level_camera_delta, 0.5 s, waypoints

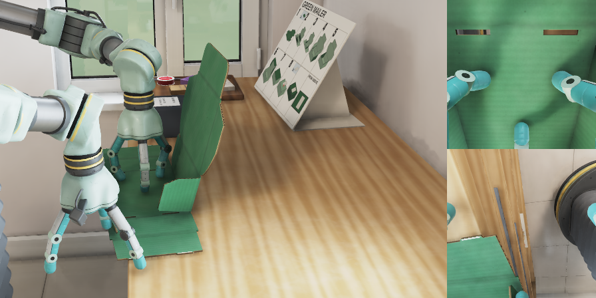R -205 555 1048, 6 99 10, -86 0 51, 142, tips 0 -82 147, 71 41 147, -71 42 147. L -169 557 1363, -1 100 -1, 74 1 68, 74, tips 0 45 147, 39 -23 147, -39 -22 147. Base. Camera 1355, 0 34 94, 100 0 0

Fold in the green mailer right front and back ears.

R532497512493490504500t500500500i500500500m499499500 L499509501501500500499t500501500i498502501m501498500 B500500499
